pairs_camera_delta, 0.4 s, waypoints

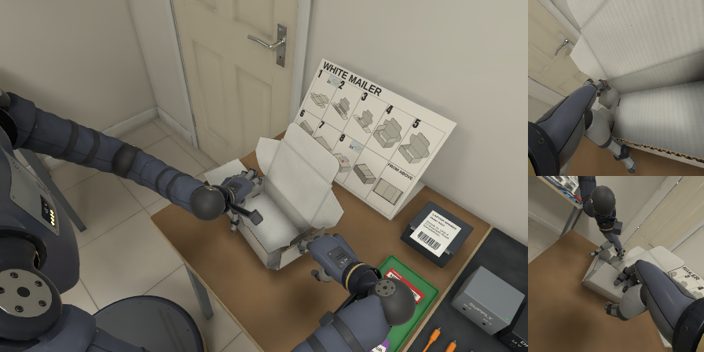R 99 188 725, -22 36 91, -48 -85 22, 23, tips 15 20 124, 16 73 125, 6 44 74, -10 40 65, -21 39 59. L -48 82 897, 7 53 85, -40 79 -46, 96, tips 15 30 111, 21 -124 111, 3 -133 107, -13 -126 109, -28 -117 92. Base. Camera 1569, 1 -67 -75

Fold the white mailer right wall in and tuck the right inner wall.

R: position x=-35 y=-41 z=+36 rotation rx=-0.9 ry=+2.6 rz=+2.7 grip=-2 thumb thumb_x=+0 thumb_y=+2 thumb_z=+0 index index_x=-1 index_y=+3 index_z=+1 middle middle_x=+0 middle_y=+0 middle_z=+0 ring ring_x=+0 ring_y=+0 ring_z=+1 little little_x=+0 little_y=+0 little_z=+0 | L: position x=+0 y=+3 z=+7 rotation rx=-1.5 ry=-0.6 rz=+0.8 thumb thumb_x=+1 thumb_y=-2 thumb_z=+2 index index_x=+0 index_y=+0 index_z=+0 middle middle_x=+1 middle_y=+6 middle_z=+4 ring ring_x=+0 ring_y=+1 ring_z=+1 little little_x=+0 little_y=-1 little_z=-1 | base forward=+0 left=+0 turn_left=+0.1
